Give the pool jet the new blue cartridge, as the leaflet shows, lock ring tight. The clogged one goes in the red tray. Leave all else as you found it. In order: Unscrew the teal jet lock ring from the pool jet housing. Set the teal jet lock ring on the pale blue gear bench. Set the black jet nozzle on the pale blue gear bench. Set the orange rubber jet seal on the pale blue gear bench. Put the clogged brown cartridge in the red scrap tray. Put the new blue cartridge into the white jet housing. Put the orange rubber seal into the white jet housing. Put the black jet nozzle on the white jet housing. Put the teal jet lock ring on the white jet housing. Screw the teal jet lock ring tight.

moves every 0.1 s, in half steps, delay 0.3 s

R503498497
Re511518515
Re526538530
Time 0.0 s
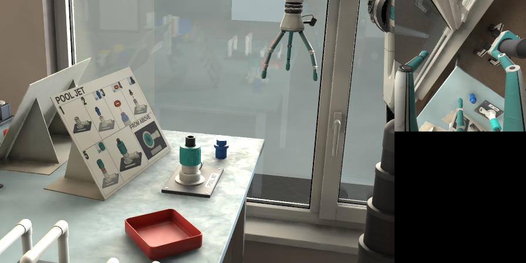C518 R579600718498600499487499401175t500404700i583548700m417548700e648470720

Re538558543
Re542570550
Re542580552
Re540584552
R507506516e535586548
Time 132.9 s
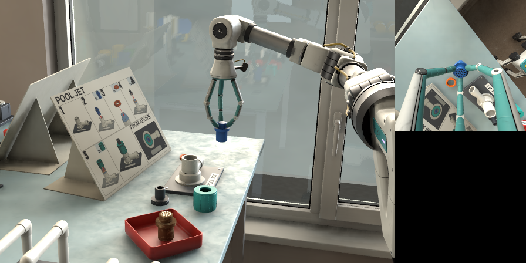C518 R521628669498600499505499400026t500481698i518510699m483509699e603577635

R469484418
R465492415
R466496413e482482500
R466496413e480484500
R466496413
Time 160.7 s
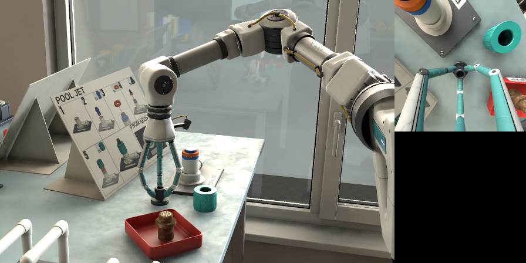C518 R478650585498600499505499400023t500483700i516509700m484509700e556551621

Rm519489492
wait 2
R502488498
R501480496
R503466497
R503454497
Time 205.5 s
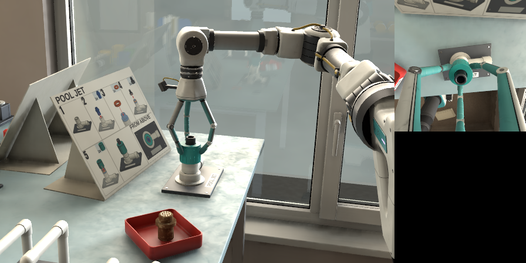C518 R499632615502600499579499561050t500470698i528517699m473516699e586562633

R502496500500552500500
R502496500500552500500e500510502
R502498500500552500500
R502498500500554500500
R504498501500554500500
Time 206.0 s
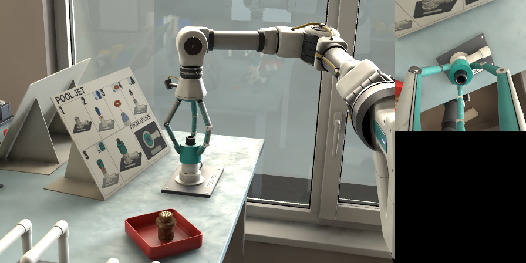C518 R498632614502600499597499526050t500470698i528517699m473516699e586562633

R504498501500554500500
R504498501500552500500
R504498499500552500500t500534489i452472478m547474479
R504498499500552500500
R504498499500552500500
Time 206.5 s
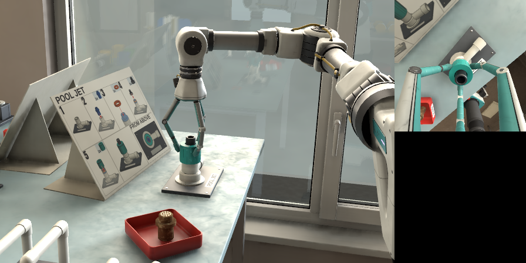C518 R498632614501600498600499493050t500470698i528517699m473516699e585562633

R504498499500552500500
R504498499500554500500
R504498499500554500500
R504498499500554500500
R504498499500552500500
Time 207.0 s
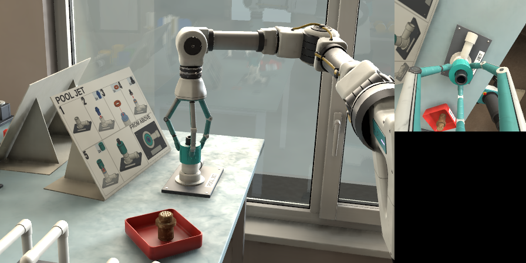C518 R497632614500600498591499459050t500470698i529516699m473516699e586562633

R504498499502552500500
R504498499502552500500
R504498499500552500500e500510502
R504498499500552500500
R504498499500552500500
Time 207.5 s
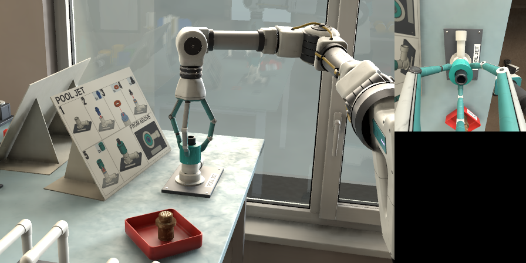C518 R497632615499600498568499426050t500470698i529516699m473516699e586561633

R504498499500554500500
R504498499500550500500i451473477m546473479
R504498499500536500500
hold
hold
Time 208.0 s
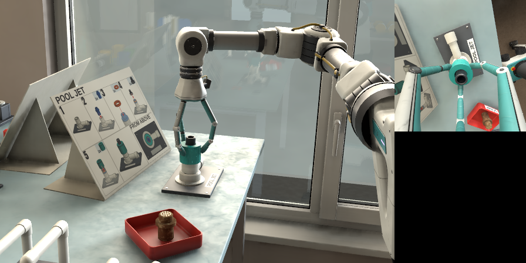C518 R497632615499600498541499409050t500470698i529516699m473516699e586562633

hold
R504498499502502500500
hold
hold
hold
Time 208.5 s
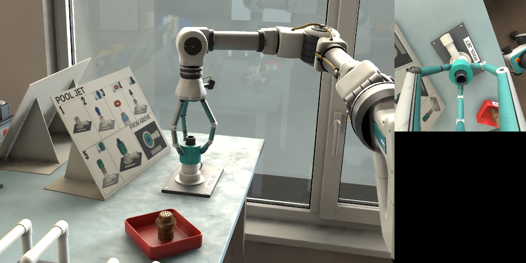C518 R497632615499600498529499404050t500470698i528516699m473516699e586562633

R504498499500514500500
R504498499500530500500
R504498499500544500500
R504498499500550500500
R504498499500552500500
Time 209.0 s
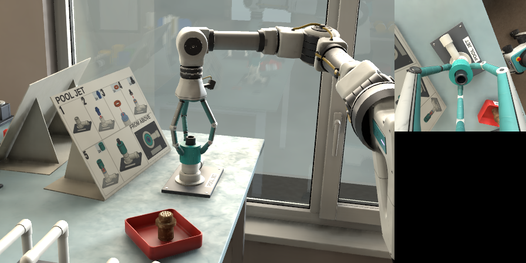C518 R497632616498600499525499403050t500470698i528517699m473516699e586562633

R504498499500552500500
R504498499500552500500
R504498499502552500500
R505498497502554498500
R505498497502554498500
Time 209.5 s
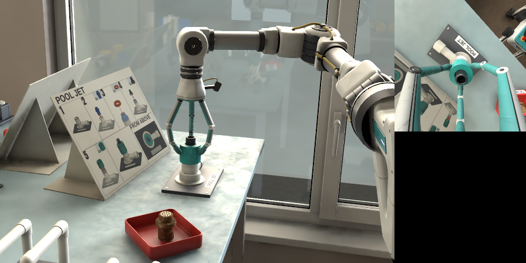C518 R497632616498600499491499400050t500470698i528517699m473516699e586562633

R505498497500552500500e498508502
R505498497500552500500
R505498497500552500500
R503498497500552500500
R503498497500552500500
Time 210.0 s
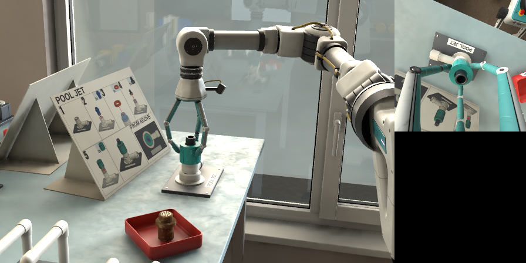C518 R497632616498600500456499410050t500470698i528517699m473516699e586561633

R503498497500552500500
R503498497500550500500
R503498497500548500500
R505498497500542500500
R505498497500536498500
